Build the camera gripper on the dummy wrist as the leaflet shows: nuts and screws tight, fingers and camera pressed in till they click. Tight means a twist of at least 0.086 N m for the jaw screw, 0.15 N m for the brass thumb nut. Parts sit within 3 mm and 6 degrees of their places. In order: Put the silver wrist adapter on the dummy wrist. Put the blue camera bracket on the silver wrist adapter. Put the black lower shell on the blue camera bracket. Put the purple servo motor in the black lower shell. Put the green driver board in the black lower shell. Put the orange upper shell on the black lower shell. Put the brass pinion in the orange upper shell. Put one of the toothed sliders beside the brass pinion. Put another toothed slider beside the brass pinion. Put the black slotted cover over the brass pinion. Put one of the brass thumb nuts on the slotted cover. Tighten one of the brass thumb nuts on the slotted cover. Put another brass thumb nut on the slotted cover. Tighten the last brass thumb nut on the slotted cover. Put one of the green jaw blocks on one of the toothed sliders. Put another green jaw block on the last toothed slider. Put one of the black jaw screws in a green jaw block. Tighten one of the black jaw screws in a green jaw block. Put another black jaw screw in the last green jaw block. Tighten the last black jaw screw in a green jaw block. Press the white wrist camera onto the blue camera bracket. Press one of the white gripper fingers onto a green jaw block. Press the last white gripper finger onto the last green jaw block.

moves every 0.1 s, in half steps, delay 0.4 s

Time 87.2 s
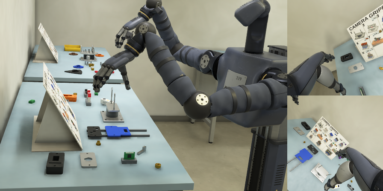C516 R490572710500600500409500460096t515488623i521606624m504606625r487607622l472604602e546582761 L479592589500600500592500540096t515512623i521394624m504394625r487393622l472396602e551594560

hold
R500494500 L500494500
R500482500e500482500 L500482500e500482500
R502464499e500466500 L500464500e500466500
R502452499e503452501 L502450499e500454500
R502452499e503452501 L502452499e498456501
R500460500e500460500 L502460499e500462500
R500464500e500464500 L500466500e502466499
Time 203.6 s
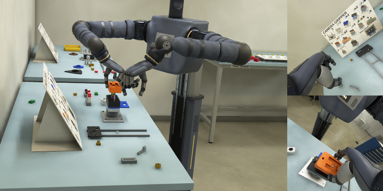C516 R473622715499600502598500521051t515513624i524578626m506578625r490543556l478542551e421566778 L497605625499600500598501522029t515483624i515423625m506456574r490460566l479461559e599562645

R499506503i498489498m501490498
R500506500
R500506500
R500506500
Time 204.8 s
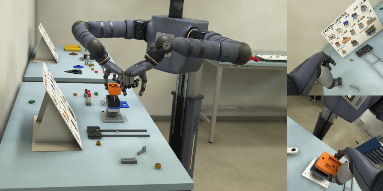C516 R472625719499600502598500521051t514513624i523578625m507579626r490543556l478542551e420567781 L497605625499600500598501522029t515483624i515423625m506456574r490460566l479461559e599562645

R501530502
R501524502
R501518502
R500512500
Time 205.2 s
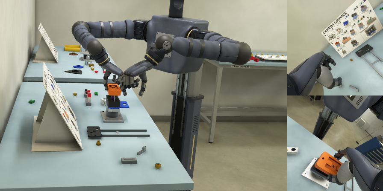C516 R472627719499600502598500521051t515513624i523578625m507578626r490543556l478542551e420567781 L497605625499600500598501522029t515483624i515423625m506456574r490460566l479461559e599562645

hold
hold
hold
hold
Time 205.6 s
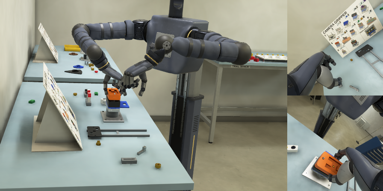C516 R472632719499600502598500521051t514513624i523578625m507578626r490543556l478542551e421570781 L497605625499600500598501522029t515483624i515423625m506456574r490460566l479461559e599562645

hold
R501498502
R501496502
R503496501
R503498501
R501502502i500490499
R501504502e500498500
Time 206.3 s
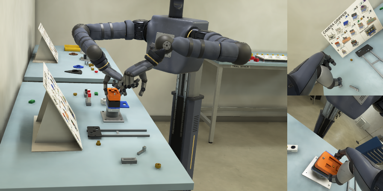C516 R472632719499600502598500521051t514513624i523578625m507578626r490543556l478542551e421571781 L497605625499600500598501522029t515483624i515423625m506456574r490460566l479461559e599562645

R501504502e500498500
Re500498500
hold
hold
hold
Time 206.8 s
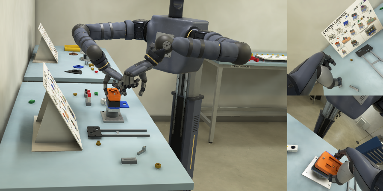C516 R472632719499600501598500521051t514513624i523578625m507578626r490543556l478542551e421570781 L497604625499600500598501522029t515483624i515423625m506456574r490460566l479461559e599562645

R499498503
R498496501
R498496501
R498498501
R498502501t502521497m499489497
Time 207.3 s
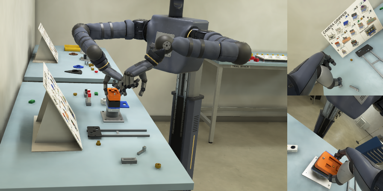C516 R472632719499600502598500521051t514513624i523578625m507578626r490543556l478542551e421570781 L497605625499600500598501522029t515483624i515423625m506456574r490460566l479461559e599562645

R500506500
hold
hold
hold
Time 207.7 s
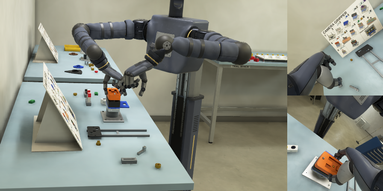C516 R472632719499600502598500521051t515513624i524579626m507579626r490543556l478542551e421570781 L497605625499600500598501522029t515483624i515423625m506456574r490460566l479461559e599562645

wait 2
R501498502
R501494502
R502496499
R502498499
R500502500
R501506502
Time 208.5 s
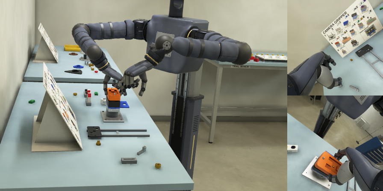C516 R472632719499600502598500521051t515513624i523578626m506578625r490543556l478542551e421570780 L497605625499600500598501522029t515483624i515423625m506456574r490460566l479461559e599562645

hold
hold
hold
hold
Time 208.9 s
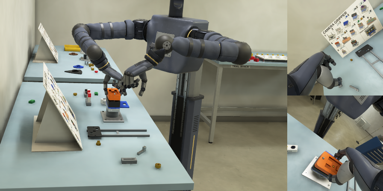C516 R472632719499600502598500521051t515513624i524578626m506578625r490543556l478542551e421570780 L497605625499600500598501522029t515483624i515423625m506456574r490460566l479461559e599562645

hold
R500506500
R498510501
R499508503
hold
R500500500
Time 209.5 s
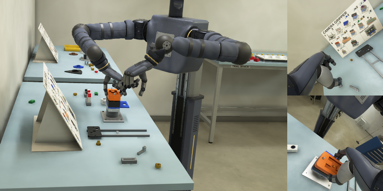C516 R472632719499600502598500521051t515513624i524578626m506578625r490543556l478542551e421570780 L497605625499600500598501522029t515483624i515423625m506456574r490460566l479461559e599562645

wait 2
Rt500516498i500492499m500492498
Rt500506500i500497500m500497500
Rt500499500i500501500m500501500
Rt500498500i500502500m500502500
Rt500497500i500504500m500503500
Rt500496500i500504500m500504500
Rt500496500i500505500m500506500r500498504l500499503
Rt500498500m500504500r500499504
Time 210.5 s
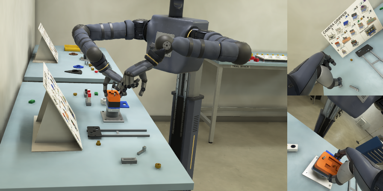C516 R472634719499600502598500521054t515510624i524580626m506580626r490543556l478542551e421571780 L497605625499600500598501522029t515483624i515423625m506456574r490460566l479461559e599562645

Rt500501500r500498507l501498506
Rt500501500r500500504l501499503
Rr500500504
Rr500500502l500500502
Rr500500502
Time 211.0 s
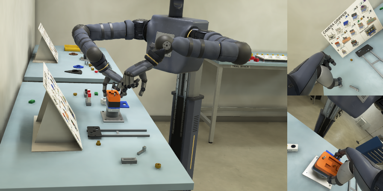C516 R472634719499600502598500521064t515507624i524585626m506585626r490542559l478541553e421571780 L497605625499600500598501522029t515483624i515423625m506456574r490460566l479461559e599562645

R501498502 L496504502t500496500i500505500
R501488502r500499502l500500502 L480526504500508500500t500493500i500508500
R498476501 L460552508500518500500t501491499i501509499m500500499r500500499
R490464502499502498500e495476509 L442574512500528500500t500499500i500503500m500500501r500499500
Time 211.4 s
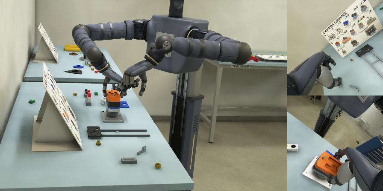C516 R472634719499600502598500521063t515508624i524585626m506586626r490541564l478539557e421571780 L497605625499600500598501522029t515483624i515423625m506456574r490460566l479461559e599562645

R475456507499508498500l501500501 L432586514500532500500t500497500i500504500r500500501
R444458517500516500500 L428590514500532500500m500500501r500500501
R417464529500524500500 L428588515498532501500
R400466536498530501500e487482582 L429590517498532501500t500499500i500503499e412544507
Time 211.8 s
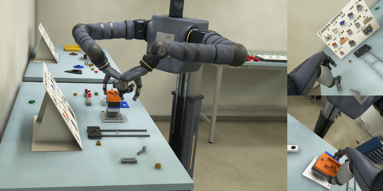C516 R472630719499600501598500521063t515508624i524586626m506586626r490540566l478539559e421570781 L491612626500600500599500513018t515476624i515431625m506456574r490460566l479461559e595564644

R396466536500530500500e490478578 L433588516498532501500t501488497i502513496m500500498r500500498l500500499
R395464534500530500500 L448578511498524501500t500498500i499500500m500500499r500500499l500501500
R397466533500530500500 L466566506500516500500t500496499i500503499
R397464533500532500500 L483546501t501491498i501508498m500500497r500499498l500500498
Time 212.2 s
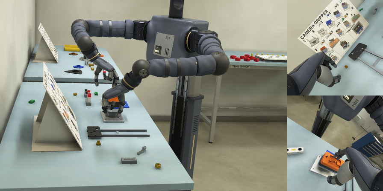C516 R459622723500600501600500507063t515508624i524586626m506586626r490540566l479539560e418566791 L476631628500600500599500488015t515475624i515433625m506456575r490460566l479461559e578573643

R398464535500532500500e503486549 L496532502t500503501i500496501m500500501r500500501l500500501
R398464535501530502500e505484541 L501516502498500501500i499493502l500500501
R401466534501528502500e504488531 Lt499508502
R414472528500524500500e503486518
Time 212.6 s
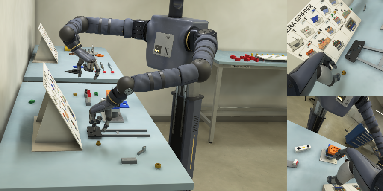C516 R436614730500600500599500485063t515508624i524586626m506586626r490540566l479539560e416562806 L466647630501600501596500473007t515470623i516439624m506456574r490460565l479461559e562582646

R433478522500520500500e503488512
R462486512501512502500e501498506
Re501498502
hold
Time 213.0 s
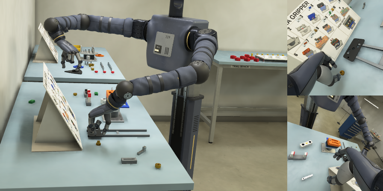C516 R414607737500600500593499463063t515508624i524586626m506586626r490540566l479539560e417560815 L466650631500600500596500472012t515472624i515434625m506456574r490460566l478461560e560585647

hold
hold
L502516499500502500500
L503532501
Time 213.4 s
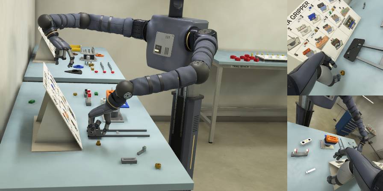C516 R407605739500600500590500456063t515508624i524586626m506586626r490540566l479539560e417558817 L465650631500600500596500473013t515473624i515434625m506456574r490460566l478461560e560585647

L503532501
L500526500501500502500
L499522498
L500520500
